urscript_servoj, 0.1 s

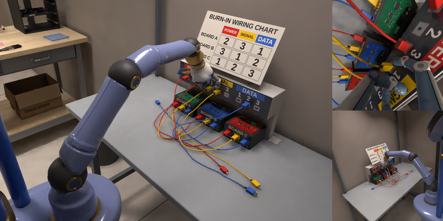R joints 6 34 15 62 -15 53 10, 734 26 1032, 54 -1 -84, 84 1 54, 38, tips 0 28 102, 24 8 144, -25 9 144. Torso joints 414. Base. Camera -133 -618 1569, 59 61 -53, 73 -68 3
servoj([0.0982, 0.5880, 0.2701, 1.0889, -0.2631, 0.9182, 0.1807])
rq_move(187)
set_thumb([0.000, 0.028, 0.102])
set_index([0.024, 0.008, 0.144])
set_middle([-0.025, 0.009, 0.144])
set_torso([0.414])
set_base([0.000, 0.000, 0.0000])

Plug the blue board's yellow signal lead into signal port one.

servoj([0.1024, 0.5693, 0.2697, 1.1233, -0.2608, 0.9048, 0.1846])
rq_move(199)
set_index([0.019, 0.006, 0.140])
set_middle([-0.020, 0.007, 0.140])
